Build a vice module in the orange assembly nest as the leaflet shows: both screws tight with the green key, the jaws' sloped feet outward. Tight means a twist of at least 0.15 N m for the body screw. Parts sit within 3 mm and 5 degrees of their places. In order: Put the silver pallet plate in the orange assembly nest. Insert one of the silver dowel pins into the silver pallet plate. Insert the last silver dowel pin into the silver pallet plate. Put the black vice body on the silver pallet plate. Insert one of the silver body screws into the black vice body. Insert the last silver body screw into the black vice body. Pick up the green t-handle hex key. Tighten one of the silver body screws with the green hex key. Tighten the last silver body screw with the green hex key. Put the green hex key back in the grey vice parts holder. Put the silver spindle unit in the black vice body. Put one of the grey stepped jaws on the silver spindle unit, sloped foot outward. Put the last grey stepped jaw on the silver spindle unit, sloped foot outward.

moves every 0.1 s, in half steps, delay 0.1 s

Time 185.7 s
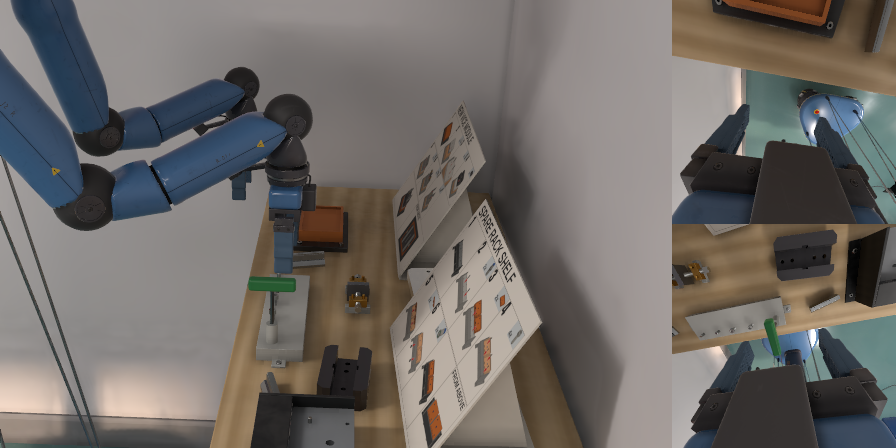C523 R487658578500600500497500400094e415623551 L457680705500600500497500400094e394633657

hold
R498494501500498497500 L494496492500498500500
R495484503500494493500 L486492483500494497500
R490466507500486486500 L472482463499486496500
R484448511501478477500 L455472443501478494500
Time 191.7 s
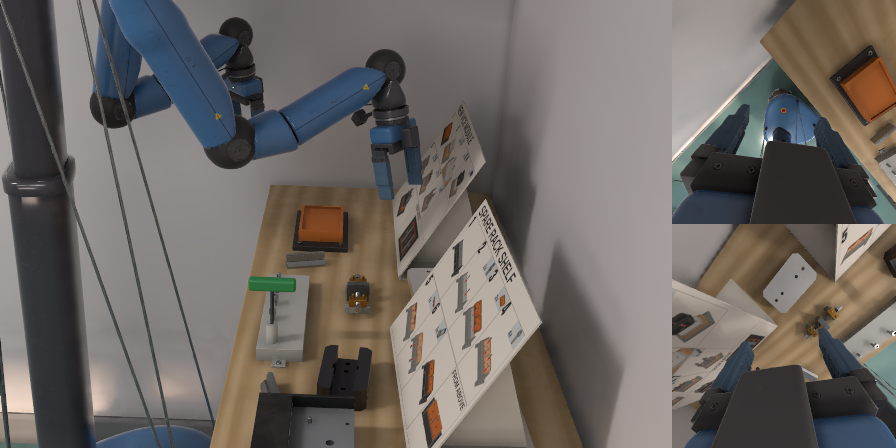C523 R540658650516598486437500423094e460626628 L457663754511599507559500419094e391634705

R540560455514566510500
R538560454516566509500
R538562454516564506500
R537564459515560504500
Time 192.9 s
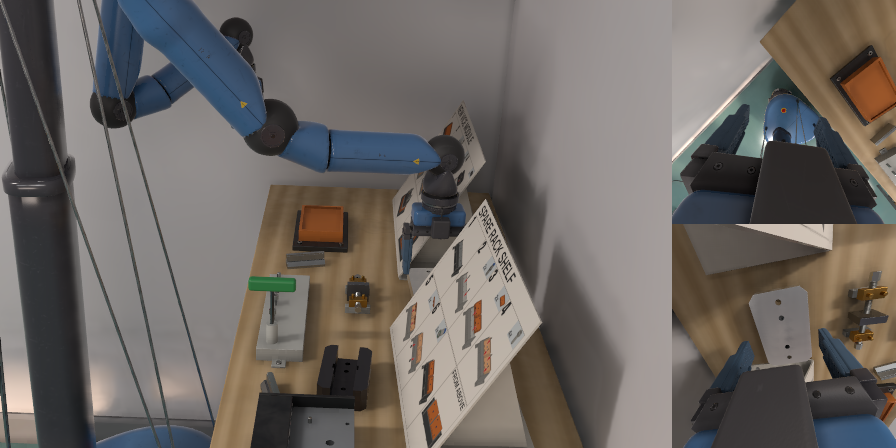C523 R555690633500600501400500496094e477616620 L457663754511599507559500419094e391634705

hold
hold
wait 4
R499510498
R498522497
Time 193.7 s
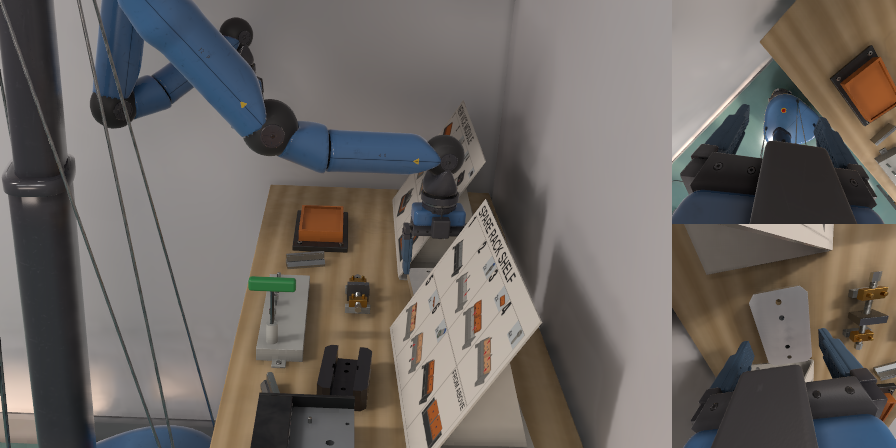C523 R555690633500600500400500496094e477616620 L457663754511599507559500419094e391634705

R498528497
R499530496499502498500
R499526498
R500518500
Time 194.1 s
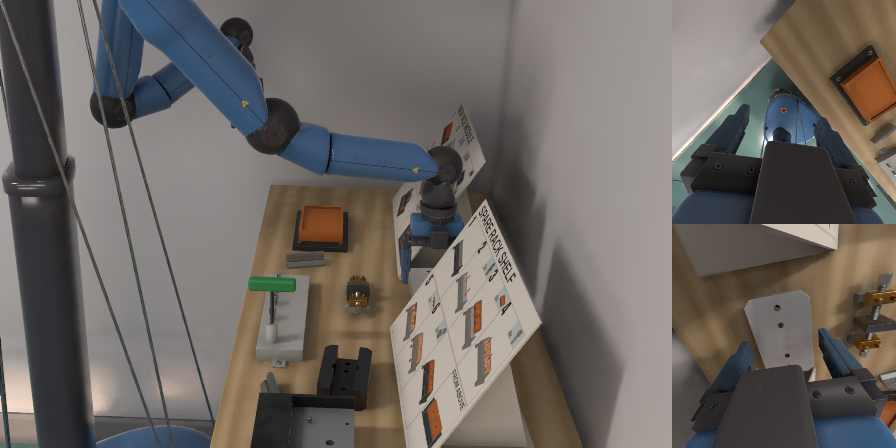C523 R554697632500600500400500497094e478615620 L457663754511599507559500419094e391634705

R500508500
R500502500
hold
R498500501500500500460
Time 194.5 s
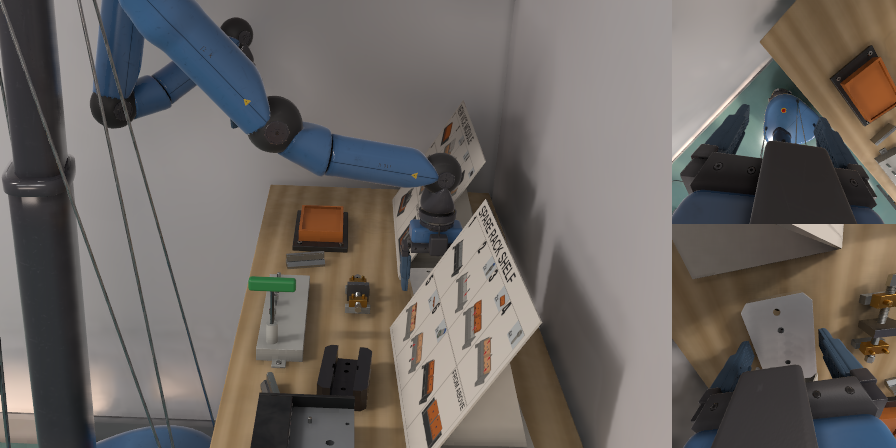C523 R554698632500600500400500497094e479615620 L457663754511599507559500419094e391634705

R500500500500500500460
R500500500500500500460
R500500500500500500460
R500500500500500500460
R500500500500500500490
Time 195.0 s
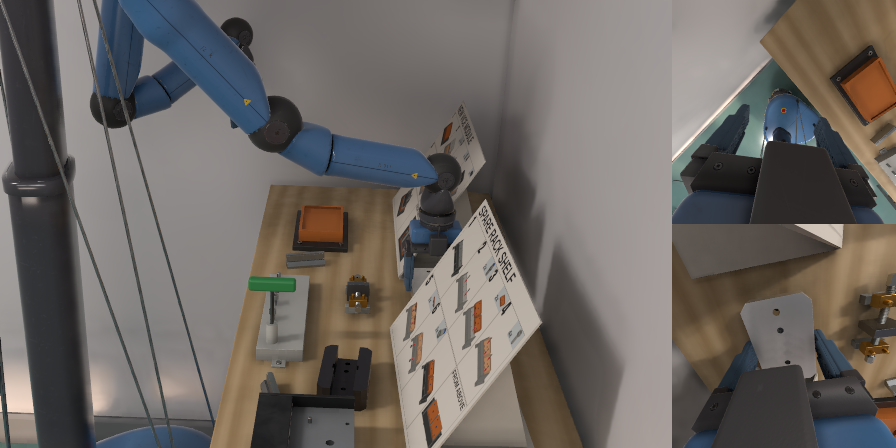C523 R554698632500600500400500497080e479615620 L457663754511599507559500419094e391634705

R500500500500500500490
R500500500500500500490
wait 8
R497484500
R493470500
R480460499
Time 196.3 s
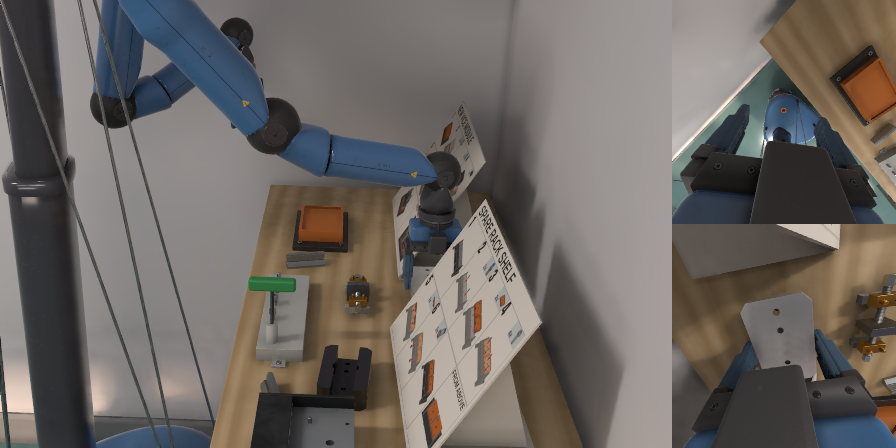C523 R554697632500600500400500497080e478616620 L457663754511599507559500419094e391634705

R458456500
R436468506
R423486515
R424496541
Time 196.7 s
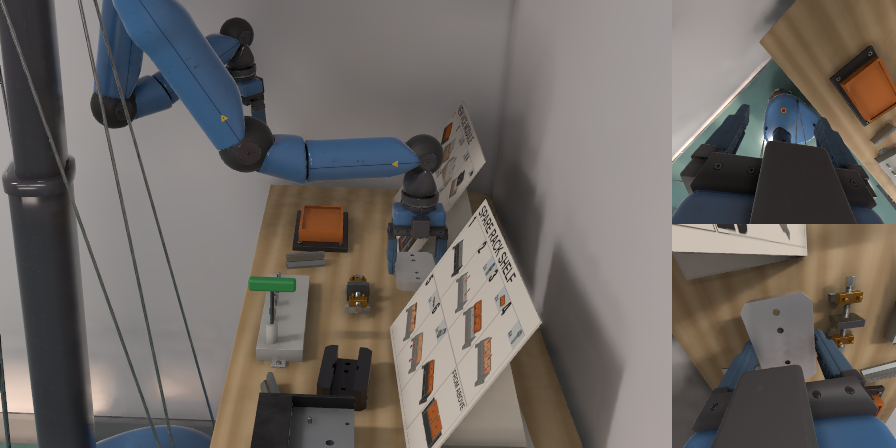C523 R541690634501600500400501497080e462626618 L457663754511599507559500419094e391634705

R432498567500502500500
R445498585
R455498593
R459498595500502500500
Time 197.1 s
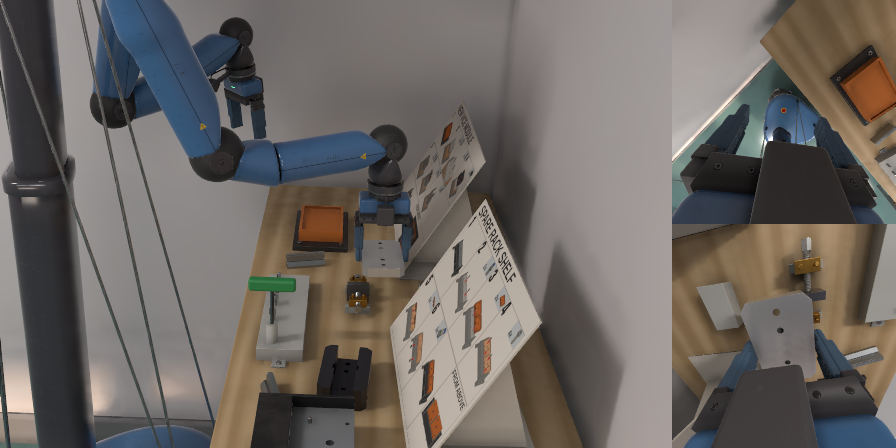C523 R529690651501600500400501498080e453630623 L457663754511599508559500419094e391634705

R459498595
R456496594500502500500
R458496593
R459496595500502500500
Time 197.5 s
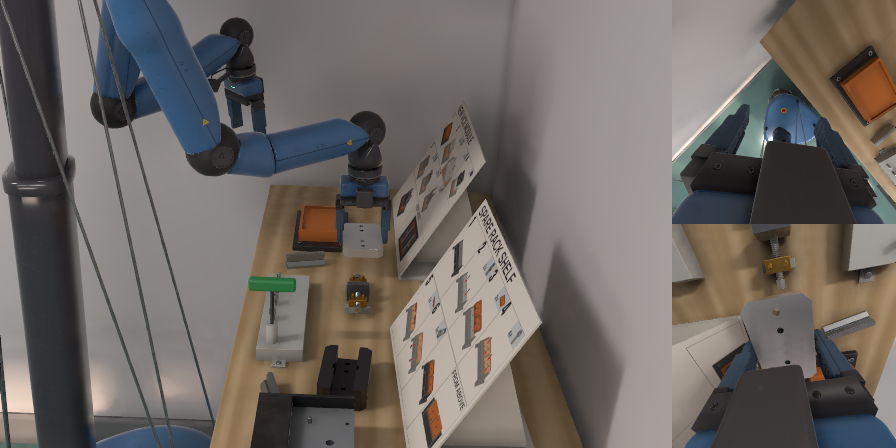C523 R520690669501600499400501500080e451630628 L457663754511599508559500419094e391634705

R459496595
R458498593
R458496593502502499500
R459496595
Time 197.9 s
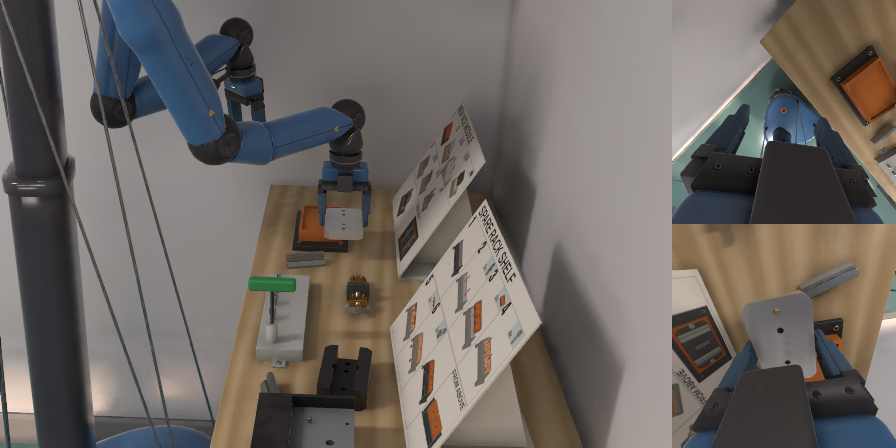C523 R510690692501600499400501501080e451627638 L457663754511599507559500419094e391634705

R459498592500502500500
R463502580
R470506565
R481510543
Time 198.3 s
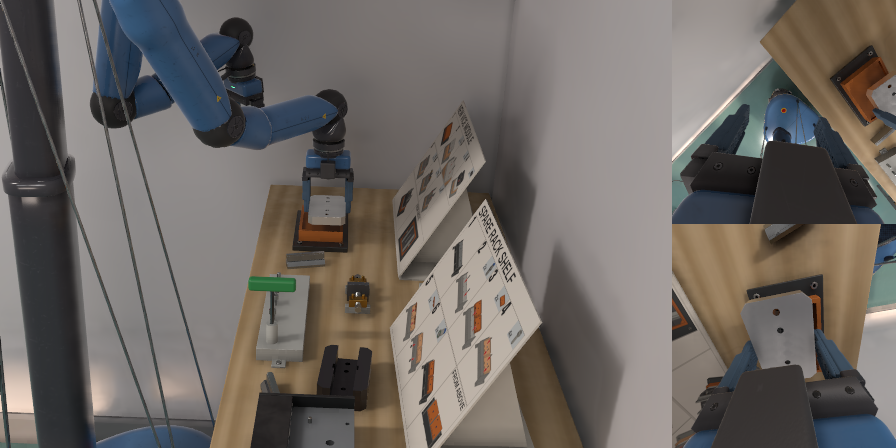C523 R502692710501600498400501502080e452622649 L457663754511599507559500419094e391634705

R489510522
R496506508
R498502501
R500498500
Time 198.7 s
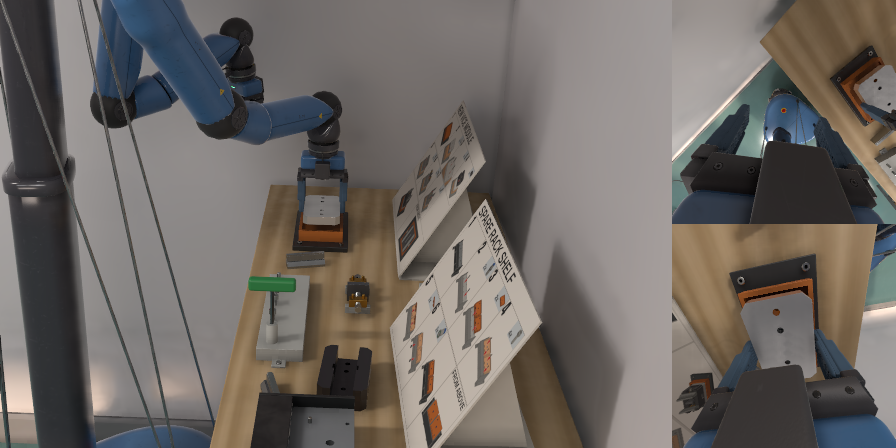C523 R501694713501600499400501502080e452620652 L457663754511599507559500419094e391634705

hold
hold
hold
hold
hold
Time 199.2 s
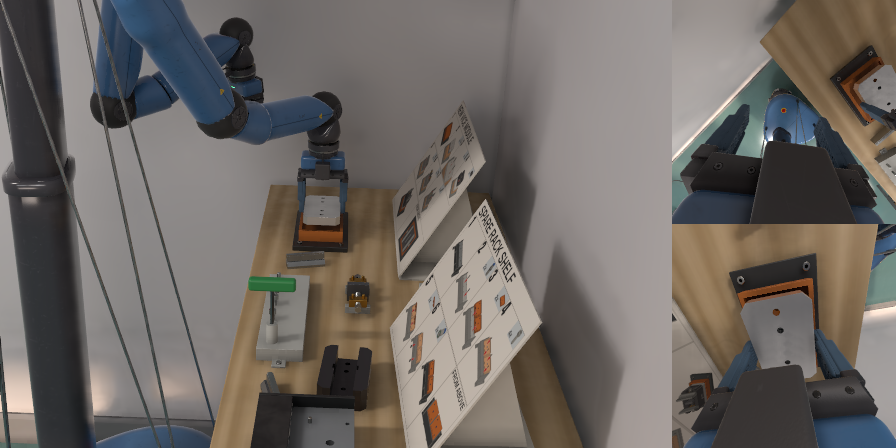C523 R501694713501600499400501502080e453620652 L457663754511599507559500419094e391634705

hold
hold
hold
R497496500
hold
R499496498
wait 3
R500500500502502499500
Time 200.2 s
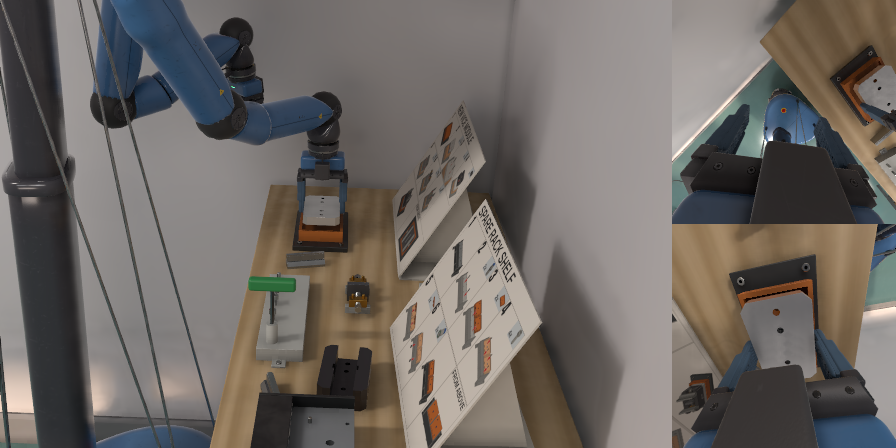C523 R501694713501600499400501502080e452621651 L457663754511599507559500419094e391634705

R500504500
R500506500
R500504500
R500504500
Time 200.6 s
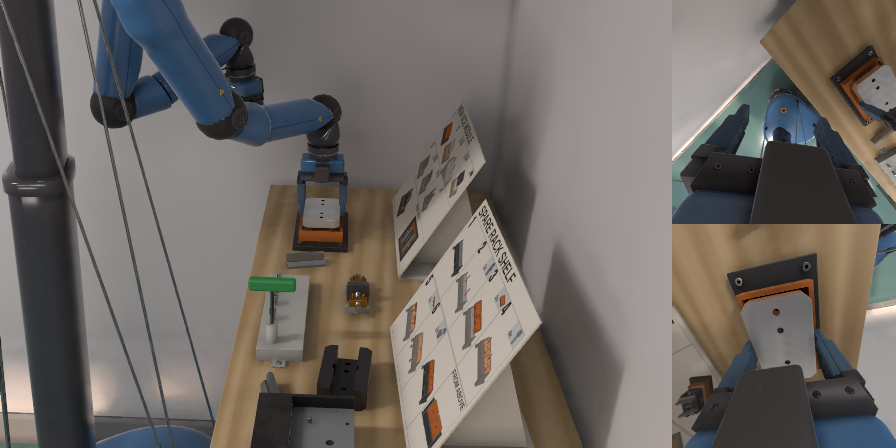C523 R501696713501600499400501503080e452621651 L457663754511599507559500419094e391634705

R500506500
R498506501
R498506501
R500502500
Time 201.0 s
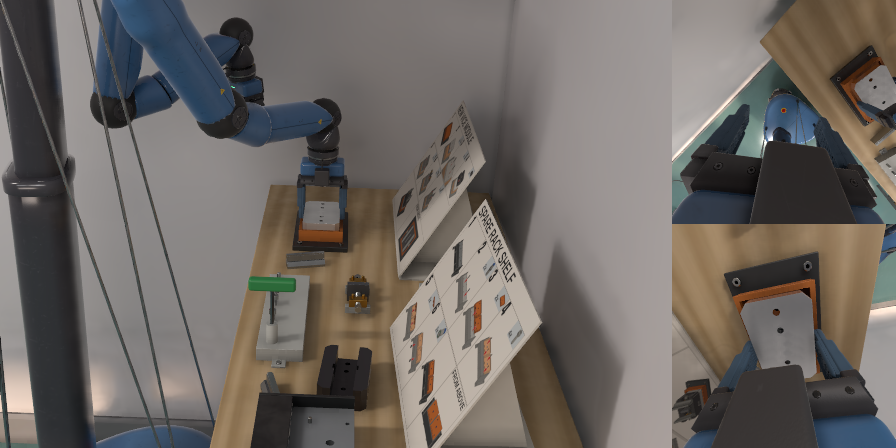C523 R501698713501600499400501503080e453620652 L457663754511599507559500419094e391634705

R499500498
hold
hold
R500496500
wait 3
R500500500500500500514
